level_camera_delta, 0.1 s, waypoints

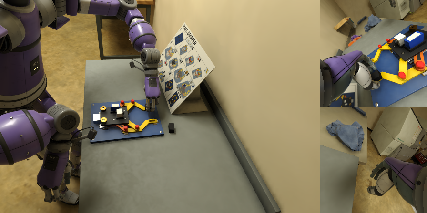R -227 646 279, 0 100 0, -21 0 -98, 28, tips 15 25 124, 24 68 125, 6 69 125, -10 40 66. L 16 693 705, 1 100 -1, -21 1 98, 36, tips 14 -21 124, 24 -72 125, 6 -72 125, -10 -40 64. Base. Camera 1575, 7 70 71, 100 -10 0

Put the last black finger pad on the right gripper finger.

R501500500500499500499t500500500i500499500m500500500r500500500 L520470480501468501499t500500500i500500500m500500500r500500502 B500500500
